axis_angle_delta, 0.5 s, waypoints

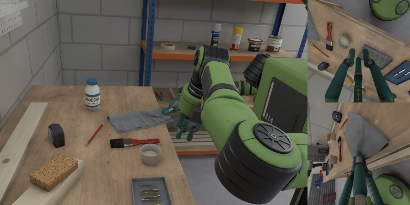R 321 -445 23, 86 34 -38, 15 -87 -46, 4. L 356 -58 163, 9 -24 -97, -76 62 -22, 22. Camera 558 530 538, -17 -89 -43, -99 15 7

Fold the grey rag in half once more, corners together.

right position: 0.2 0.0 0.6; rotation: 0.33 0.81 -0.48 14.2; gripper: 0.0
left position: 0.0 0.0 -0.1
